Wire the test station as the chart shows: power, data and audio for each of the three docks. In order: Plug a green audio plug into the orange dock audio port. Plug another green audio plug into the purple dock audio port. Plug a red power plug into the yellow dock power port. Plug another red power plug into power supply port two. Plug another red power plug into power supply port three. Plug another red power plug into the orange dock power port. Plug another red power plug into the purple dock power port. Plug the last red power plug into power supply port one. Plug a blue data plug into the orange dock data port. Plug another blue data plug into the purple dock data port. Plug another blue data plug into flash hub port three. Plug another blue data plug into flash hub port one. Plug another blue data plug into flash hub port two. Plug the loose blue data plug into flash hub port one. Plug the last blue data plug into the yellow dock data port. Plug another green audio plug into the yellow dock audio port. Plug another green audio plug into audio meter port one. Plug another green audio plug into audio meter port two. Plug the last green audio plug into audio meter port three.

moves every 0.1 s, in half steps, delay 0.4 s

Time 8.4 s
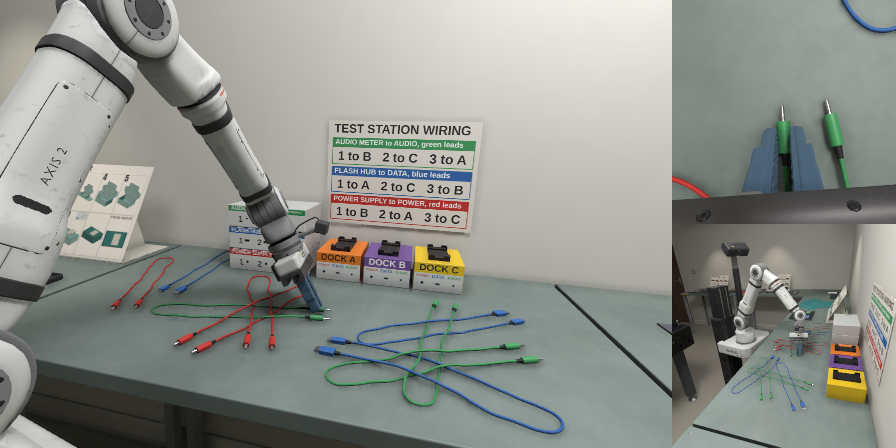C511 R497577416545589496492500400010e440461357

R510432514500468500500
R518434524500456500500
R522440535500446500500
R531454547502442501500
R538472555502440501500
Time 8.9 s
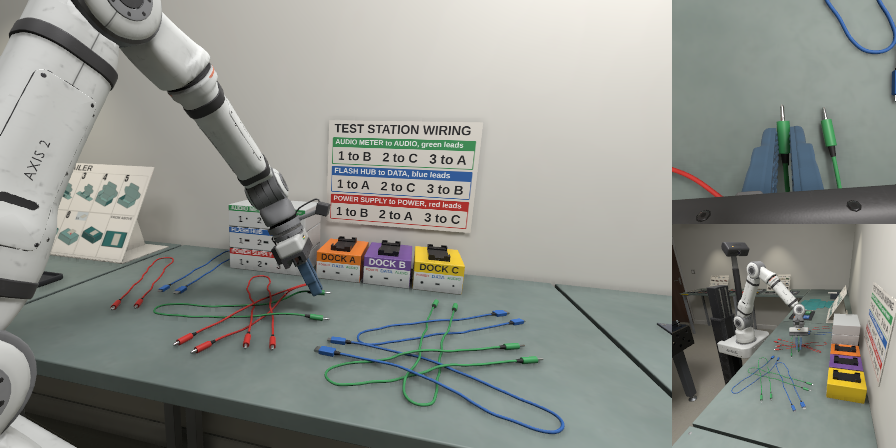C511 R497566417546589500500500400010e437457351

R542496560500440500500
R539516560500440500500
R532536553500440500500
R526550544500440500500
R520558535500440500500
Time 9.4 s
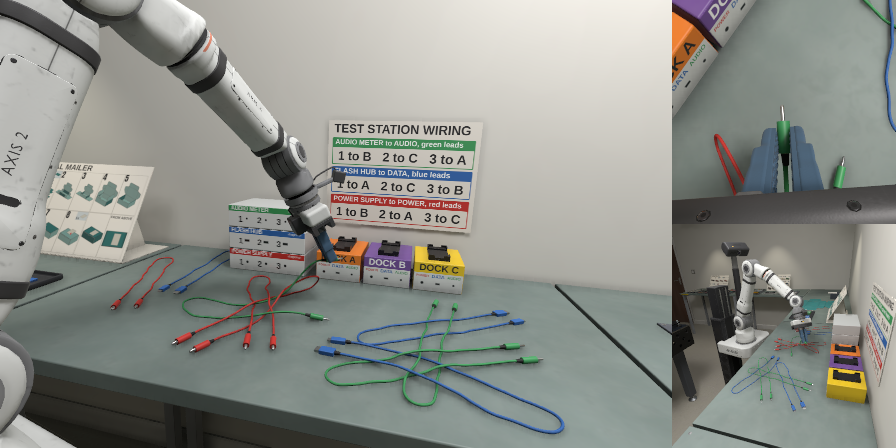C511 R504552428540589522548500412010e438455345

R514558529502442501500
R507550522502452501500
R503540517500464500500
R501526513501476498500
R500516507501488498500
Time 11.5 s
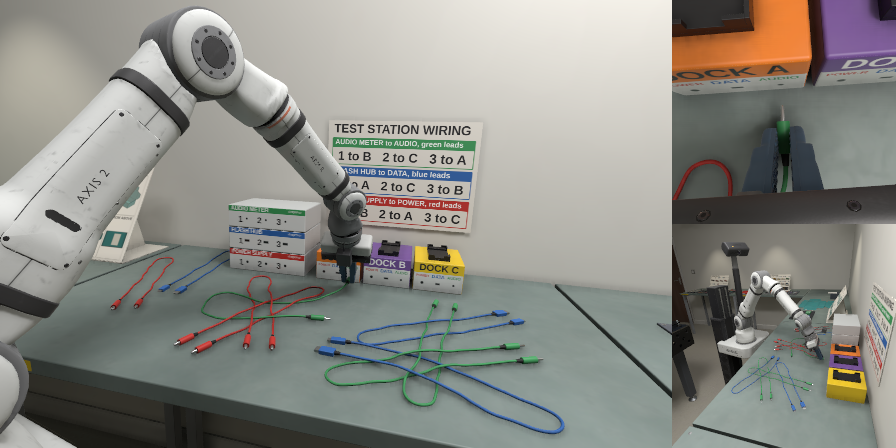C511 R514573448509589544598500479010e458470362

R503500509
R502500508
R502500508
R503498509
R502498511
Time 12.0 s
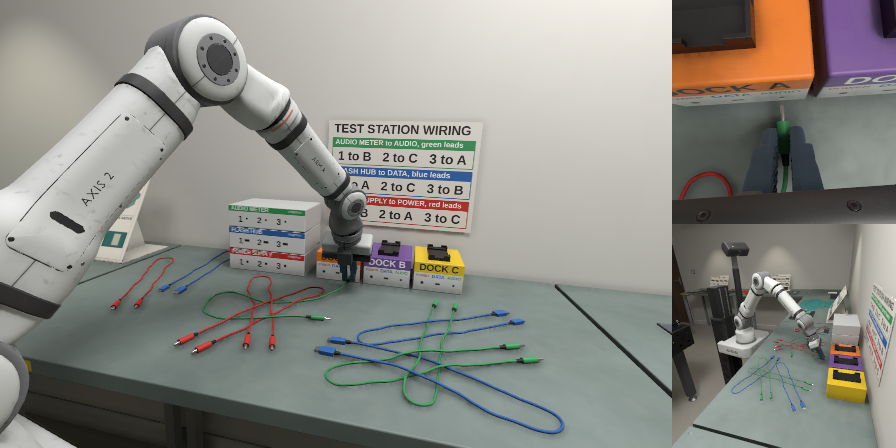C511 R515573451509589544598500479010e459472364

R502500511
R504500512
R503500514
R503500514
R503500517
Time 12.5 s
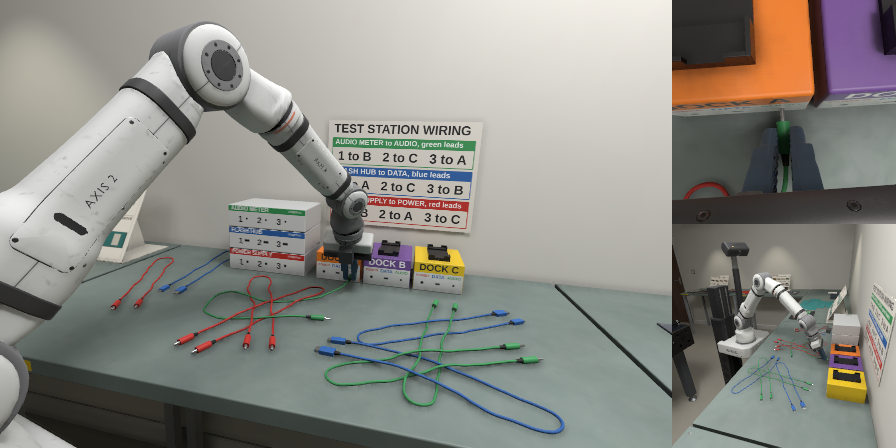C511 R515573454509589544598500479010e459473365

R505500518
R505500521
R503500517
hold
R503500514
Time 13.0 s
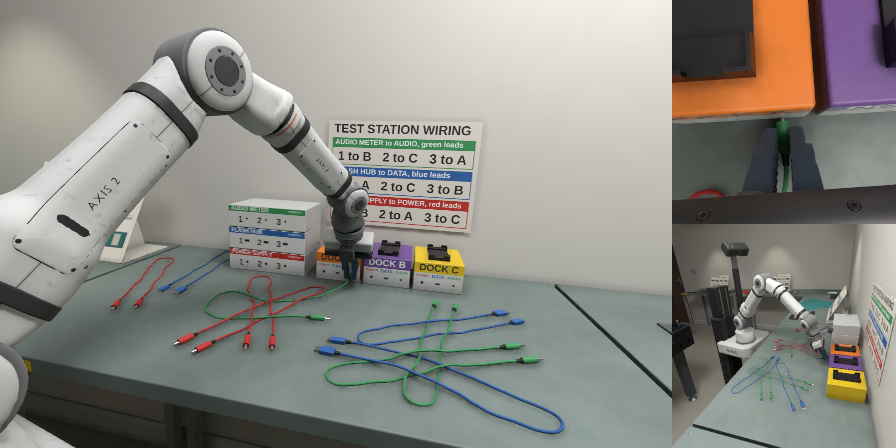C511 R516573455509590543598500479010e460474366

R503500509
R501500506
R502500501
R500500500
hold
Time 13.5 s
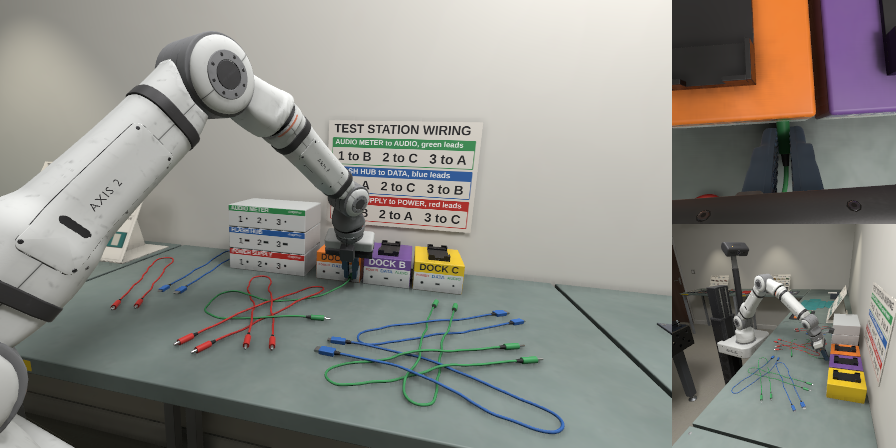C511 R516573456509590542598500479010e460475367

hold
R500500500500500500511
hold
hold
hold
hold
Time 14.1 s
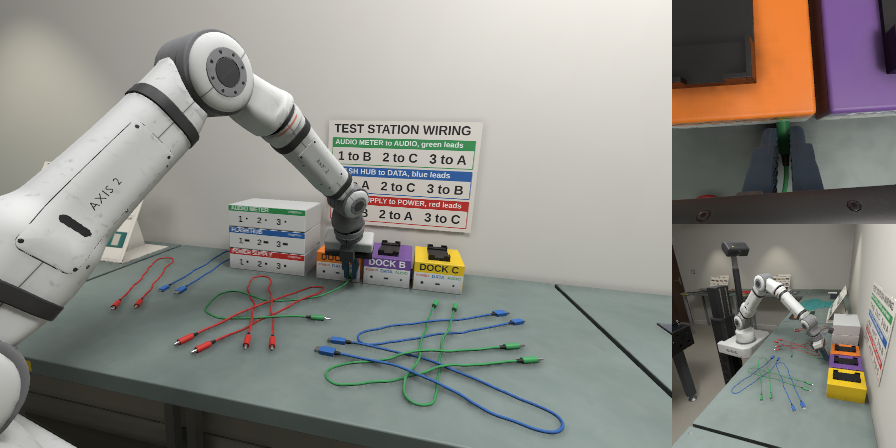C511 R516573456509589544598500479010e460474366

hold
R501494496
R498484492
R502468482
R510450471500502500500
R530440460500504500503
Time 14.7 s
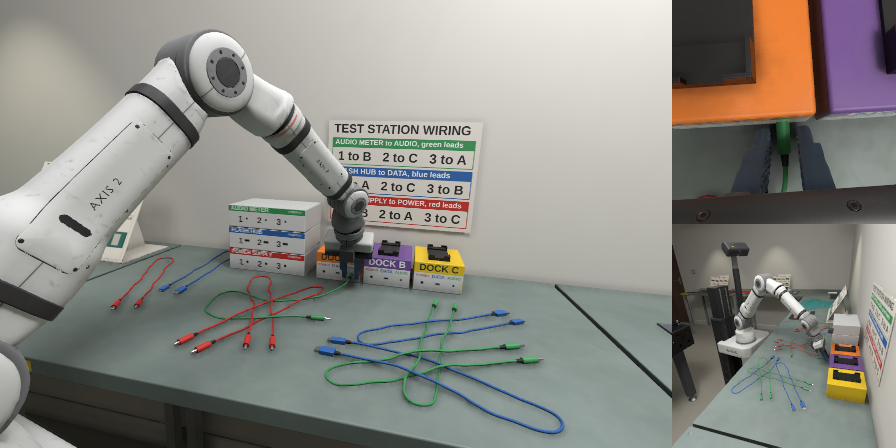C511 R516573456509589544598500479021e460474366

R555444451500508500500
R575460450500512500500
R587474450500516500500
R593488449500516500500
R594496448500516500500
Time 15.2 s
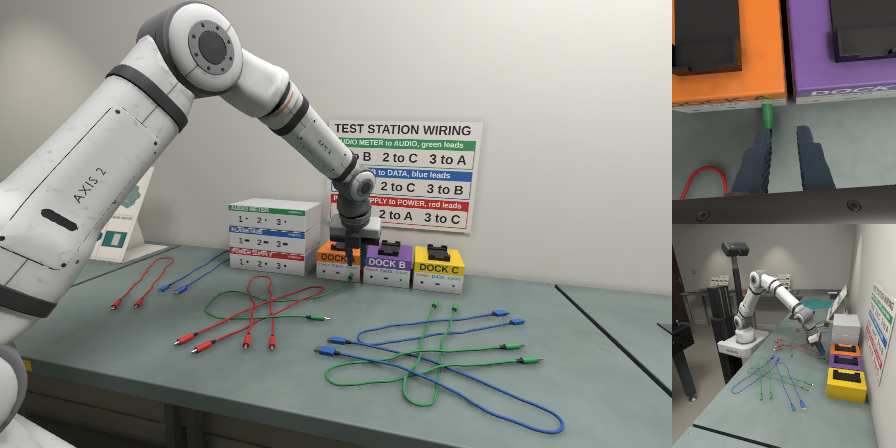C511 R521561448510589544597500477024e458469360

R590504450500518500500
R585510454500518500500
R573516460501516498500
R559524467501512498500
R536524479498508499500
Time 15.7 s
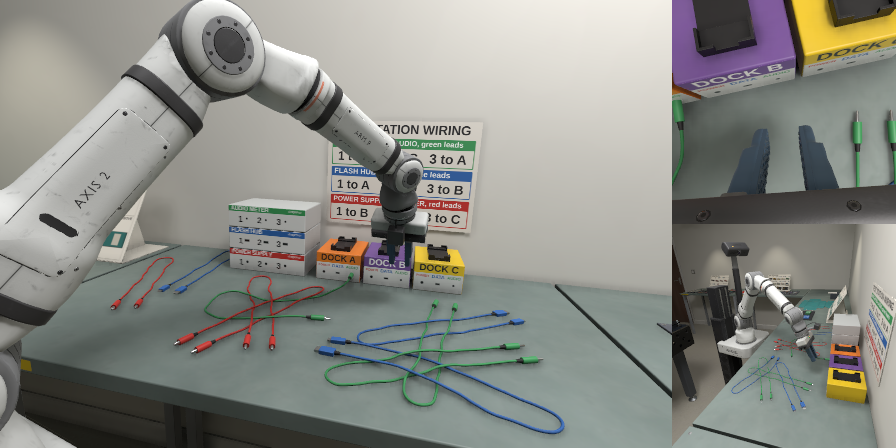C511 R545556434516589542593500463024e466470354

R518520491498506499500
R507514497
hold
hold
hold
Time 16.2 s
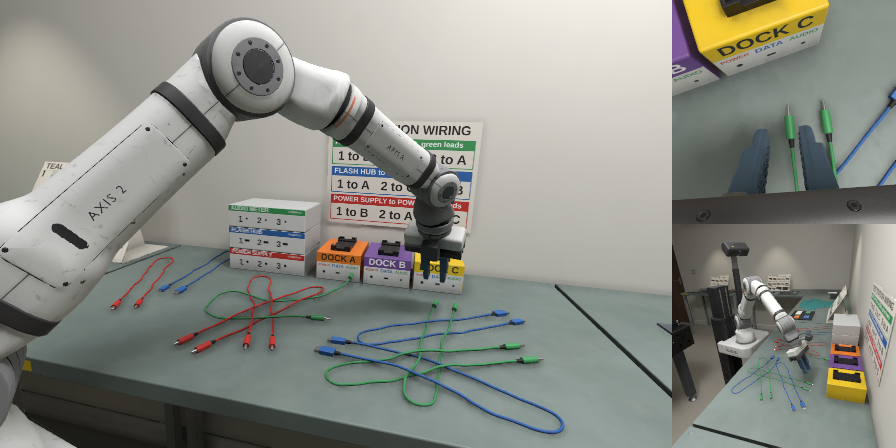C511 R560562425521589540588500453024e475476353

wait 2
R498508496
R499520494503498499500
R501536496503496499500
R503548499500494500500
R504548508500496500500
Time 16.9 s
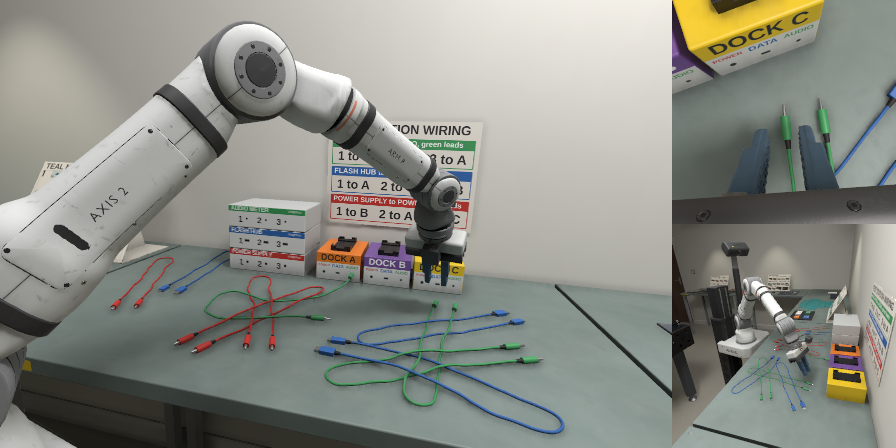C511 R561563425522589540588500452024e476477353

R505540513
R507524512
R504514508
R502506504
hold
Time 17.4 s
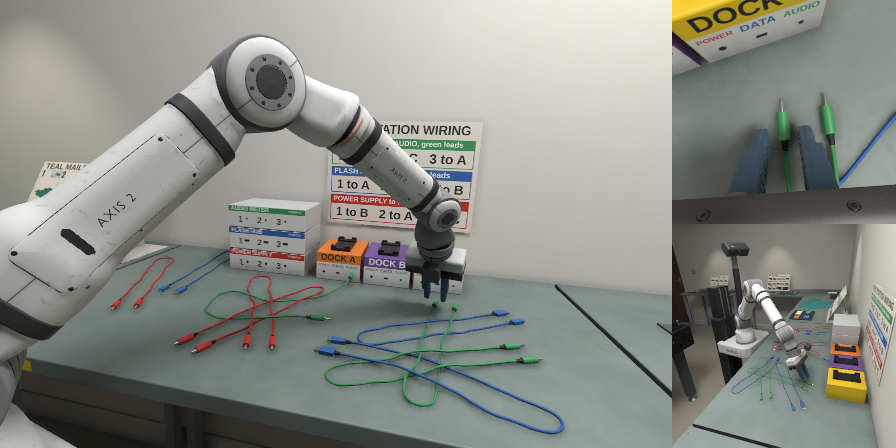C511 R561573425521589541589500455024e479480354

hold
R500498500501500498476
hold
hold
hold
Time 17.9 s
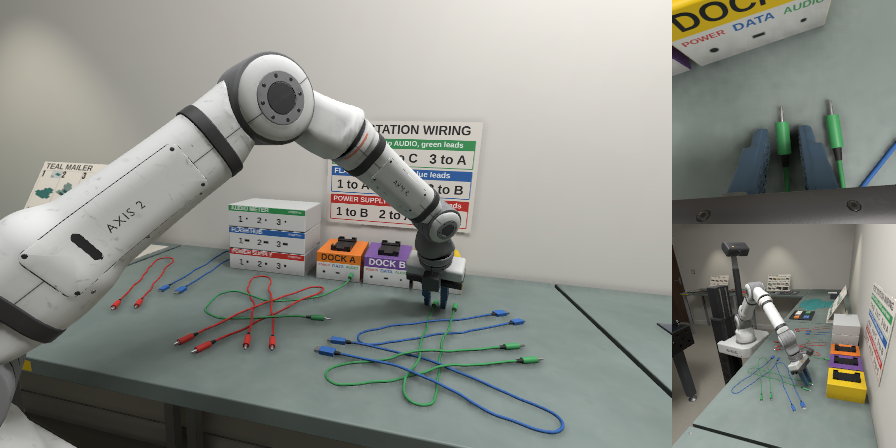C511 R562577427521589541589500455024e481483356

hold
hold
hold
hold
hold
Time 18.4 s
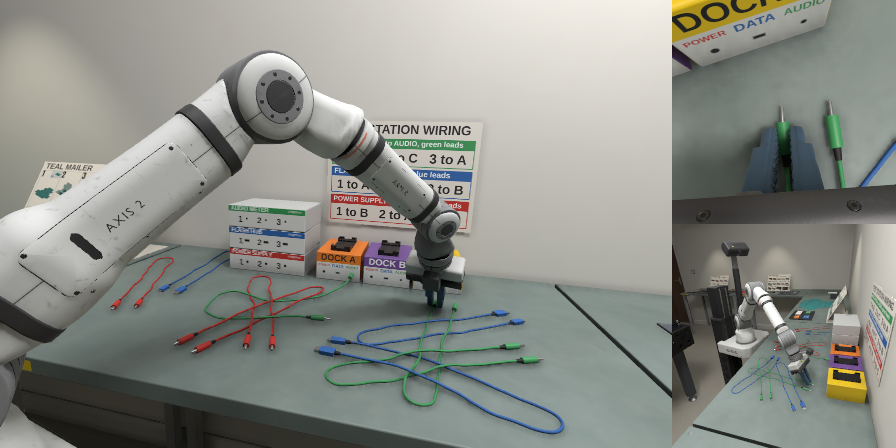C511 R562577427521588542589500455010e481483356

R498488499
R493474503
R478454511500496500500
R460444524499492502500
R440460539499486502500
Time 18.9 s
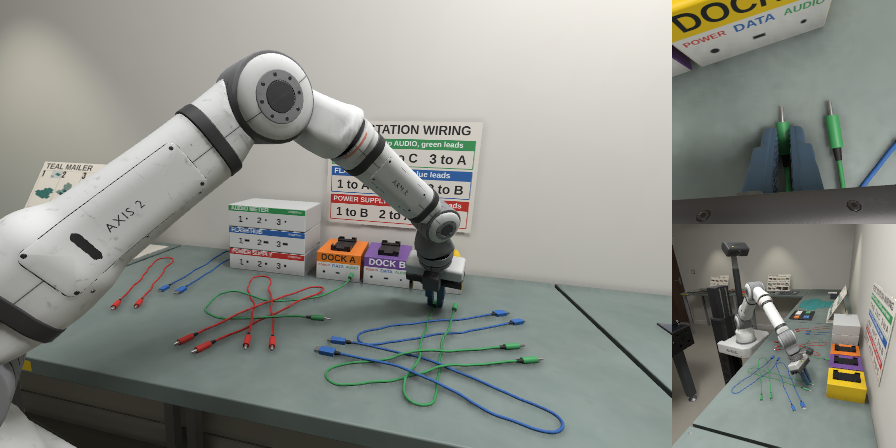C511 R562577427521588542589500455010e481483356

R428486553499478502500
R439514551499474502500
R460528538500476500500
R480528523500484500500
R492520512500492500500
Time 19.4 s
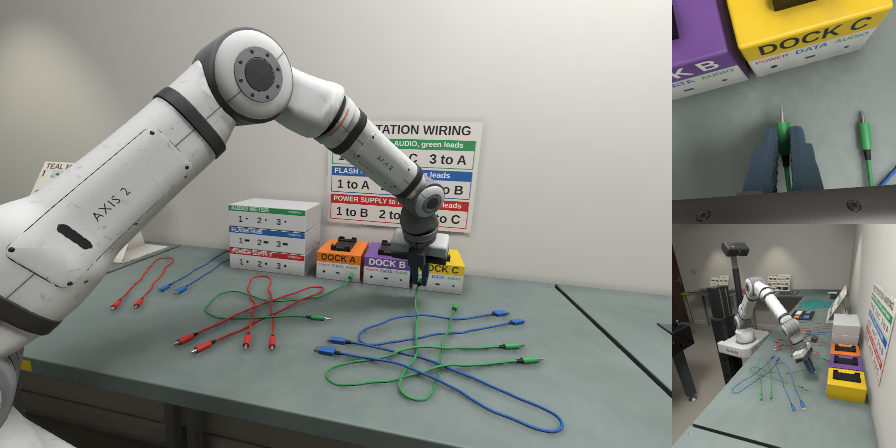C511 R552566434518589543593500462010e474477356

R499510504500496500500
R501504503
R500500500
hold
hold
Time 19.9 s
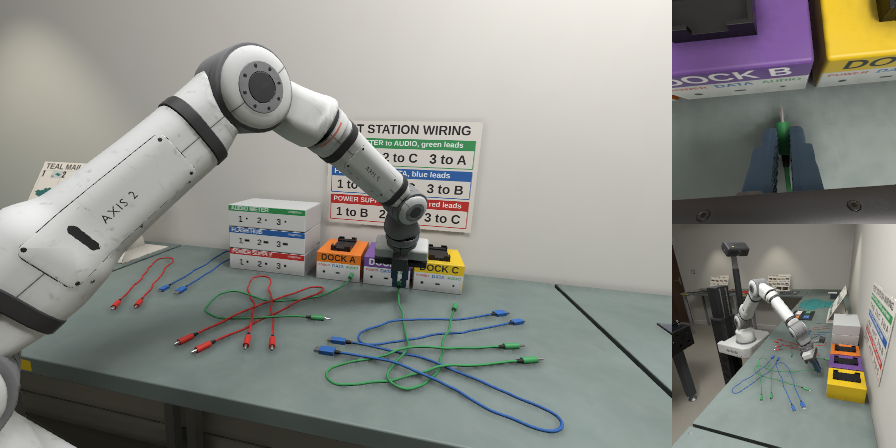C511 R544572441511589544597500477010e473479361

hold
hold
R502500504
R503500507
R504500508
R504500508
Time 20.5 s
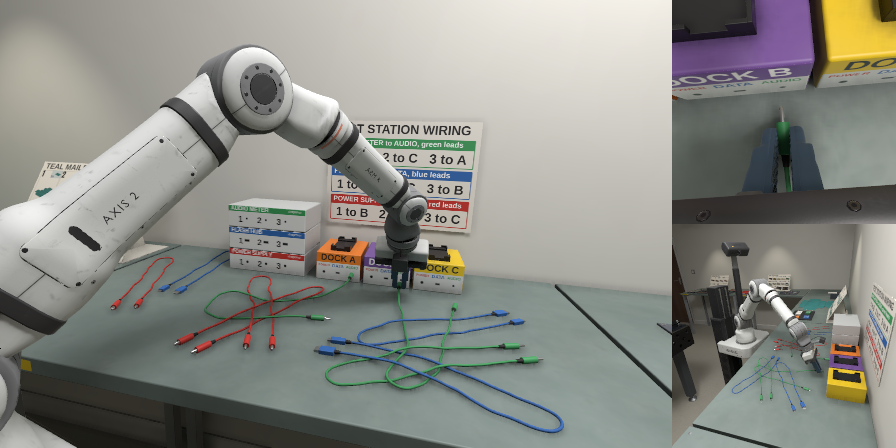C511 R544573442511589544597500477010e474480361

R503500509
R503500509
R503498509
R503498509
R502500508
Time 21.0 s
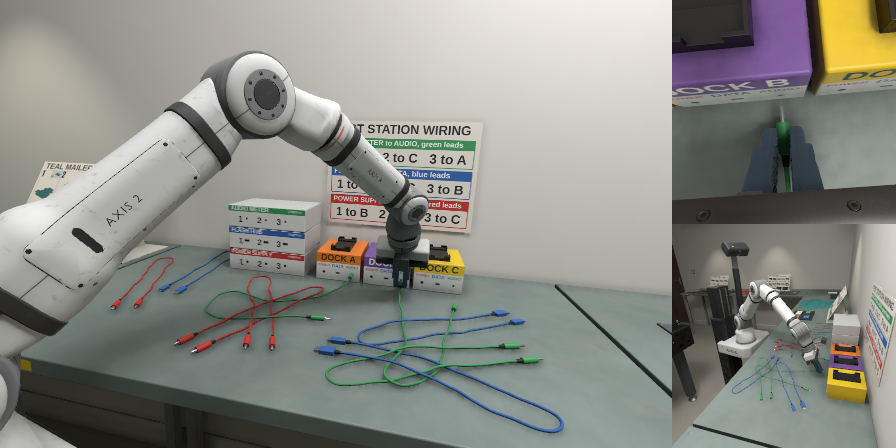C511 R545573443510589544597500477010e474481362

R502500508
R503500509
R502498511
R504498512
R503500514
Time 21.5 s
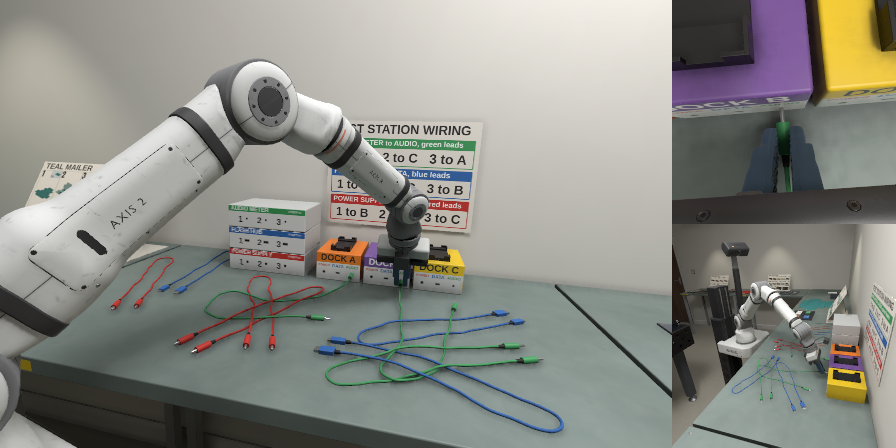C511 R546573446510589544597500477010e475483364

R503498514
R503500517
R505500521
R505500521
hold
